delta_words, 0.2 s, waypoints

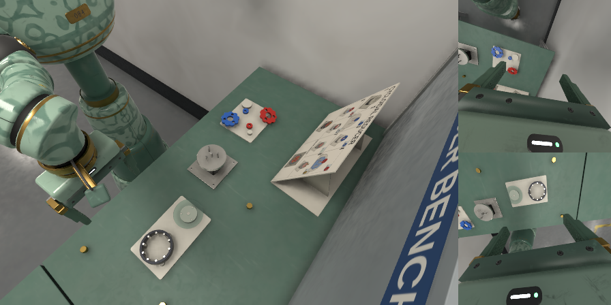R -228 432 186, 0 100 0, -56 0 -83, 110. L 32 401 907, 0 100 0, 56 0 83, 110. Base. Camera 806, -1 84 54, 100 1 0

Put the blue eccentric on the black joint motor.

R right 1 down 1 near 1 tipaway 0 L right 1 near 1 tipaway 0 B513500511
